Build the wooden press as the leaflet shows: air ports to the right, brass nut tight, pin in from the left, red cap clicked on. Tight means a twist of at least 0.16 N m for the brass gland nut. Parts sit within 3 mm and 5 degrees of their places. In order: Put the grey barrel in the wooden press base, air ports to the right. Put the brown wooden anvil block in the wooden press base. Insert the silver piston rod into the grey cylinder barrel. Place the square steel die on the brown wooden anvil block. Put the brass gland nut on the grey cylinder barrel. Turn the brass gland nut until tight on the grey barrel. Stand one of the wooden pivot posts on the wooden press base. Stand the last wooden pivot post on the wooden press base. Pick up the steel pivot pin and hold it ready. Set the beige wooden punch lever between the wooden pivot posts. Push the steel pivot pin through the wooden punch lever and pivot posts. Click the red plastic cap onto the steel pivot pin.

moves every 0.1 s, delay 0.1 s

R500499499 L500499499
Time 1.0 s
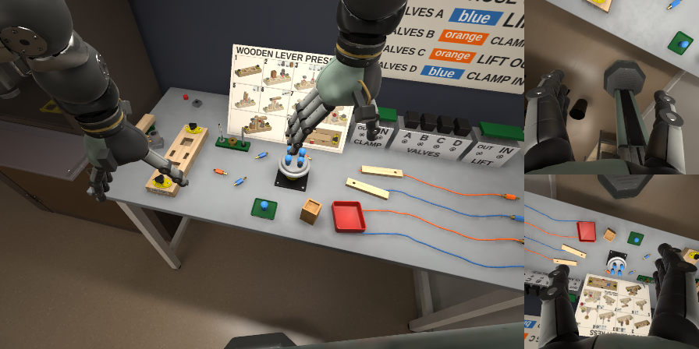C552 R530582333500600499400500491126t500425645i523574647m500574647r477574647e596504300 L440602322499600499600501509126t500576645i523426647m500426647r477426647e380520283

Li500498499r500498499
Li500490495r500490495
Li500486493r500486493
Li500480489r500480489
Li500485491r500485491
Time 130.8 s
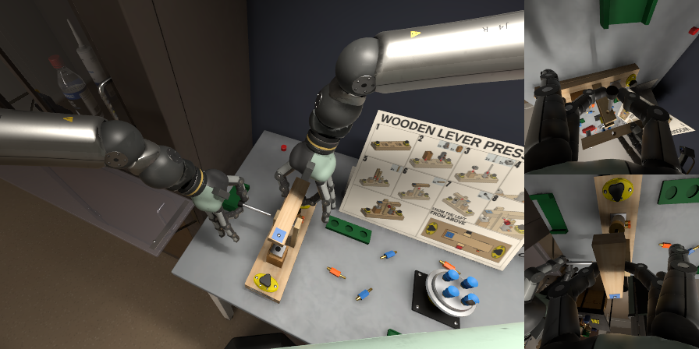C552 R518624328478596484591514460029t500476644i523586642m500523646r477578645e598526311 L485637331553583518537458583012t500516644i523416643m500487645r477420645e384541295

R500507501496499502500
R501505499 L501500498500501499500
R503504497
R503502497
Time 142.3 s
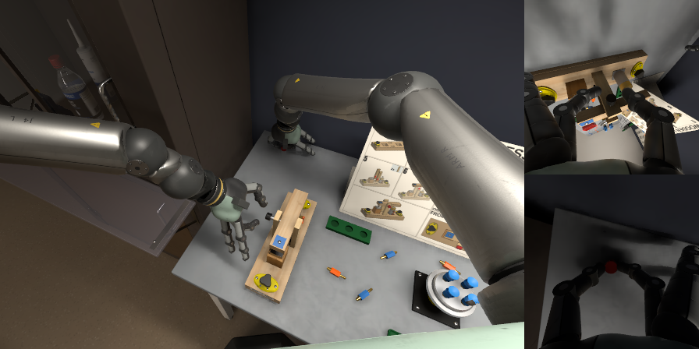C552 R518663405503594533600500490015t500482644i523595636m500515646r477597634e552560325 L495638325555582516538459583030t500525645i523397629m500477647r477397629e391542300

Ri500493504r500493505
Ri500493504
Ri500494503
Ri500493504r500496502
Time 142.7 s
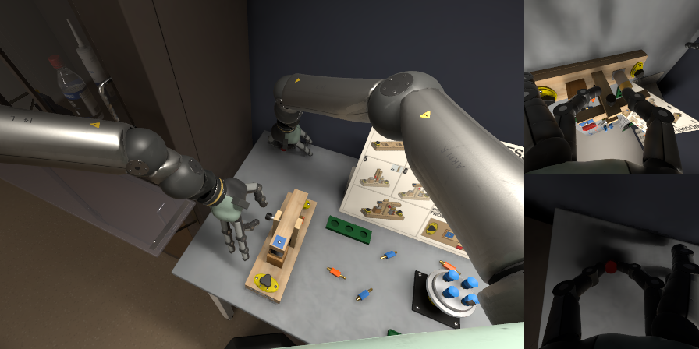C552 R518663405503594533600500490015t500482644i523587641m500515646r477590639e552560325 L495638325555582516538459583030t500525645i523397629m500477647r477397629e391542300

hold
R501499498i500495503r500495503
Ri500497501r500495503
hold
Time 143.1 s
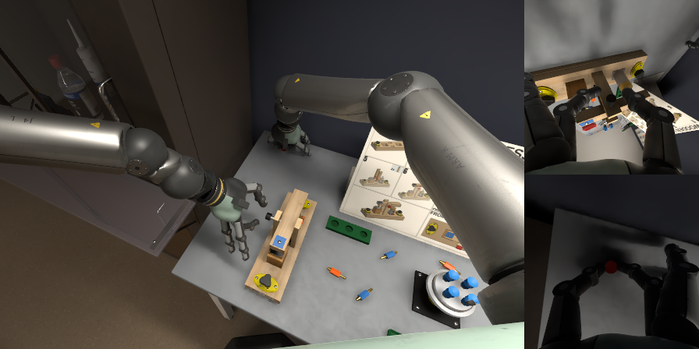C552 R518663405503594533600500490015t500482644i523581644m500515646r477586642e552560325 L495638325555582516538459583030t500525645i523397629m500477647r477397629e391542300

hold
R501489498i500499500 L501499498501500501500t500496500m500504500
R501478496500501501500 L502498497502499502500t500494500m500506500
R504468488501509508500 L503498497
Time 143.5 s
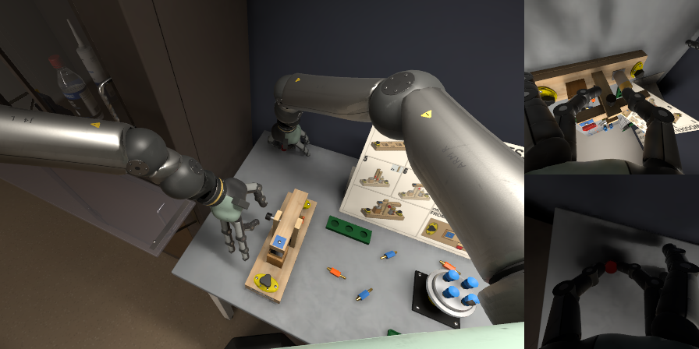C552 R518662405503594533600500490015t500482644i523578645m500515646r477582644e553558325 L495638325554582516538458583029t500524645i523397629m500478647r477397629e391542300

R506463477500517517500 L502499498t500494500m500506500
R508455469499523524500 Lt500494500m500506500
R509450463497528529500 Lt500494500m500506500
R509451461494530531500 Lt500494500m500506500
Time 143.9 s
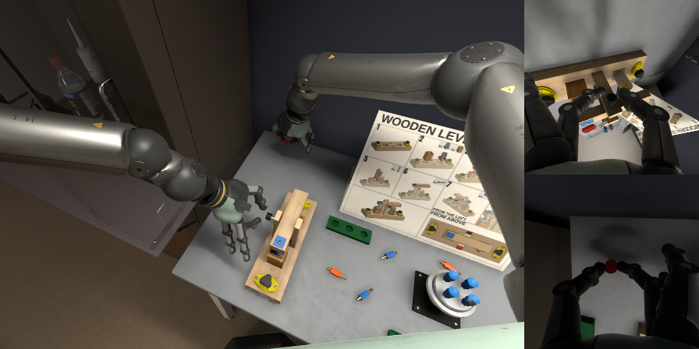C552 R520643395487593534589526464015t500482644i523577645m500515646r477582644e585547320 L496638324553583518538458582013t500517645i523397629m500486647r477397629e392542300

R508454460491530532500 L500499499t500494500m500506500
R508459459487530532500e560505466 Lt500494500m500506500
R508465459485529532500e555507462 Lt500494500m500506500
R508471460482527532500 Lt500498499m500503499
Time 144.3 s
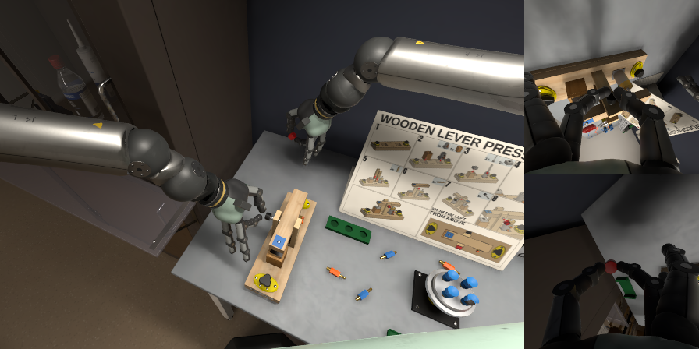C552 R523624378460585534544550426015t500482644i523577645m500515646r477582644e612549305 L496638325553583518538458582000t500510645i523397629m500493647r477397629e392542300

R508476459480526532500 Lt500494497i500502502m500509496r500502501
R508480460478524531500 Lt500489495i500506505m500517491r500505504
R508486459475523531500 Lt500488495i500506505m500518491r500506505
R507492460473521530500 Lt500495498i500506505m500507497r500506505
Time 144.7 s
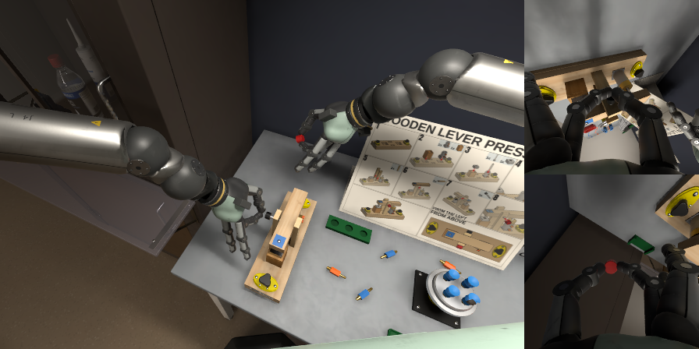C552 R525614363439573531496537407015t500482644i523577645m500515646r477582644e626552291 L496637325553583518538458582000t500508645i523399630m500495646r477400631e391541300

R506497460471518530500 Lt500498499i500506505m500505498r500506505
R507503459469517530500 Li500506505m500504498r500507505
R507507459468515529500 Li500504503
R507512460466512528500 Li500499499r500502501
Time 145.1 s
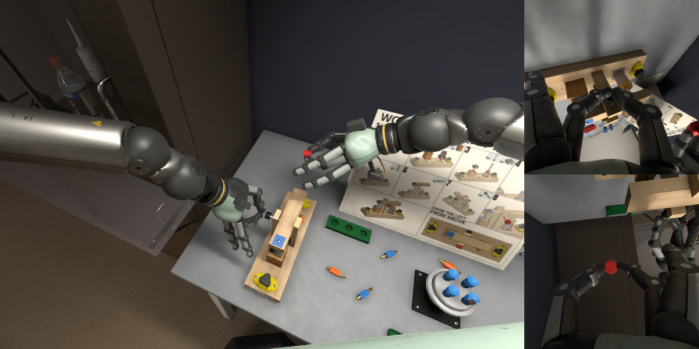C552 R528612344417550525460479411015t500482644i523577645m500515646r477582644e638558267 L495637325553583518538458582000t500508645i523407637m500494647r477408638e391541301

R507518460464509527500 Lr500501501
R506524460464507526500 Lt500498499i500496497
R506529460463505525500e501507495
R506534460462502524500e497513505 Li500496497r500499499
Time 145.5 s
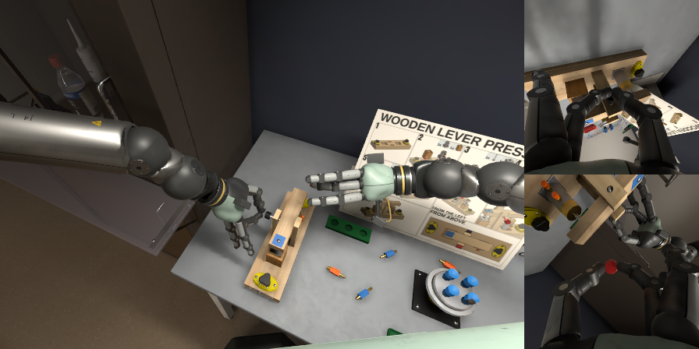C552 R531618329406529518467429438015t500482644i523578645m500515646r477582644e640560260 L495637325553583518538458582000t500508645i523408638m500494647r477409638e391541301

R506537461463500523500e493523511 Lm500504498r500498498
R505537465467498520500e492529512
R502531472473497515500 Lr500501500
R492518488485498508500 Lr500501501
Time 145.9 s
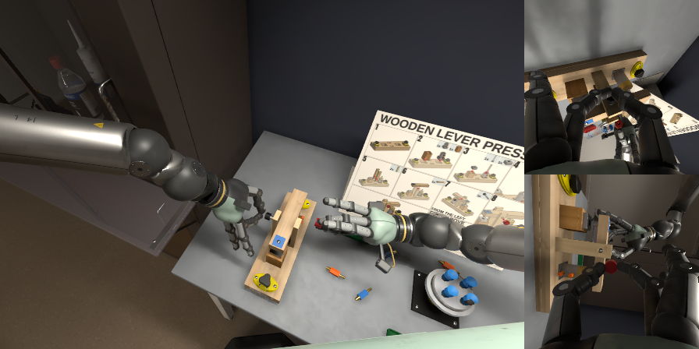C552 R534633313401503510495401486015t500482644i523578645m500515646r477582644e638569263 L495638325553583518538458582000t500509645i523406637m500494646r477408638e391542301

R484506501495499503500
R487500504
R495499501
hold
